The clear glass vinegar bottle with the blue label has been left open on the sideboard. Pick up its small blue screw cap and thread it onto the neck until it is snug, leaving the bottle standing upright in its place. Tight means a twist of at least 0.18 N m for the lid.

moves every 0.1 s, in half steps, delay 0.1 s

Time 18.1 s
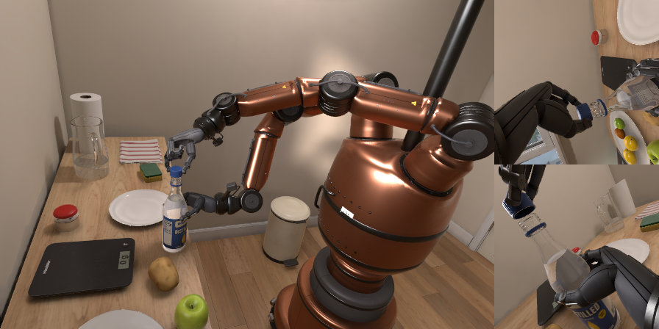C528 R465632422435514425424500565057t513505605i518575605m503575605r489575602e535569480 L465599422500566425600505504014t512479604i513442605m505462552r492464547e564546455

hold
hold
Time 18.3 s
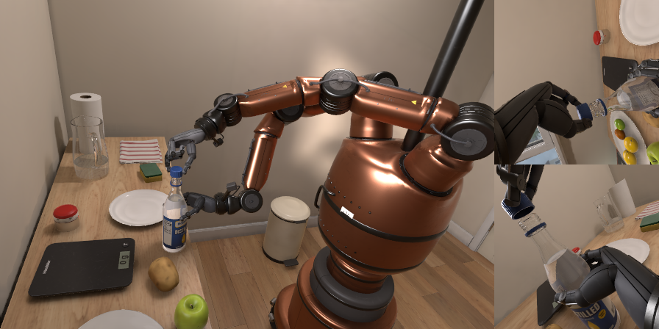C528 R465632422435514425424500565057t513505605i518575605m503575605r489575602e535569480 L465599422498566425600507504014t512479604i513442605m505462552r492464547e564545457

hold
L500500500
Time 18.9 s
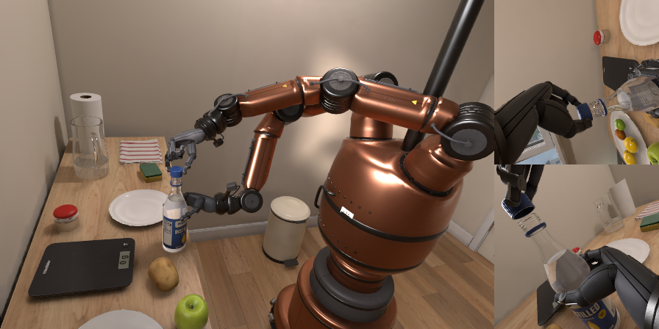C528 R465632422435514425424500565057t513505605i518575605m503575605r489575602e535569480 L465599422498566425600507504014t512479604i513442605m505462552r492464547e564544457

L502506498
L502508498
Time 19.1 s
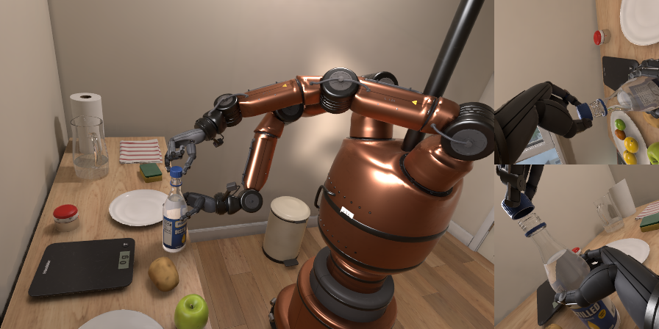C528 R465632422435514425424500565057t513505605i518575605m503575605r489575602e535569480 L465599422498566425600507504014t513479604i513442605m505462552r492464547e564544456

L500510500
L500510500
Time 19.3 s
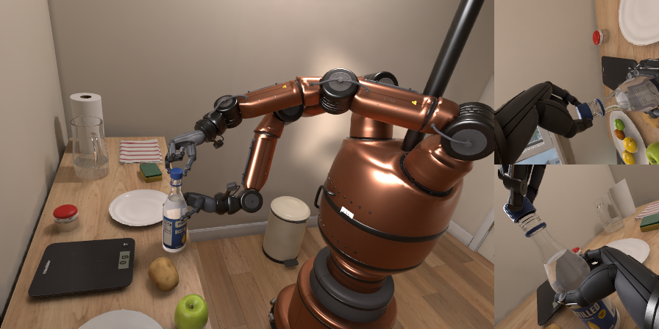C528 R465632422435514425424500565057t513505605i518575605m503575605r489575602e535569480 L465600422498566425600507504014t513479604i513442605m505462552r492464547e564545456

L502510500
L500512500
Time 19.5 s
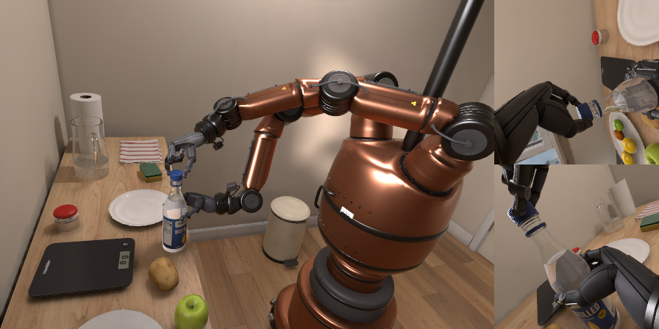C528 R465632422435514425424500565057t513505605i518575605m503575605r489575602e535569480 L465601422498566425600507504014t513479604i513442605m505462552r492464547e564546456

L500512500
L502508500500510500500
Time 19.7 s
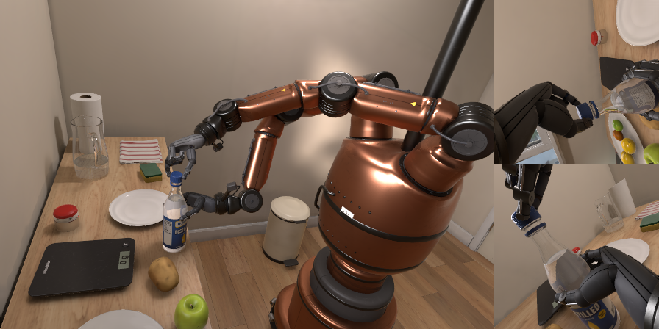C528 R465632422435514425424500565057t513505605i518575605m503575605r489575602e535569480 L465603422498566425600507504014t513479604i513442605m505462552r492464547e564547456

L504502500500522500500
L504500500500536500500
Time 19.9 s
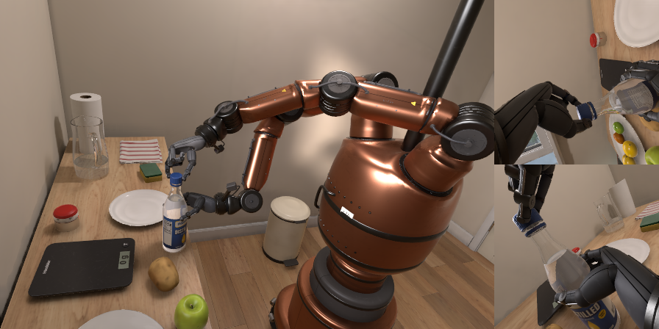C528 R465632422435514425424500565057t513505605i518575606m503575605r489575602e535569480 L465603422494566425600506498014t512479604i513442605m505462552r492464547e564546457

L504500498500546500500
L506500498500550500500
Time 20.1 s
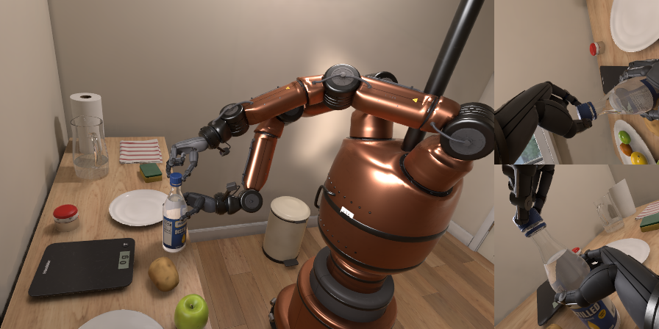C528 R465632422435514425424500565057t513505605i518575605m503575605r489575602e535569480 L466603422480566427598506479014t512479604i513442605m505462552r492464547e567541462

L506500498502550502500
L504500496502550502500
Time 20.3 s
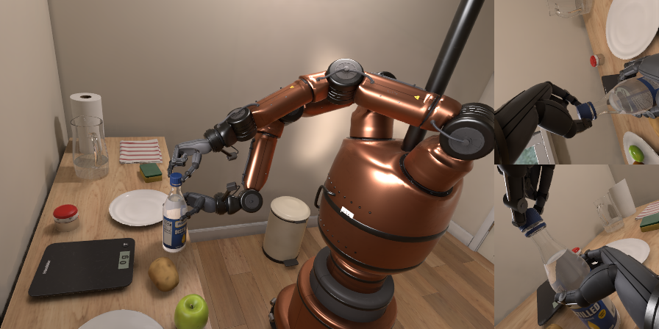C528 R465632422435514425424500565057t513505605i518575605m503575605r489575602e535569480 L466603422470566431593506465014t512479604i513442605m505462552r492464547e568539463

L504500496500550500500t507464483
L504500496500548500500
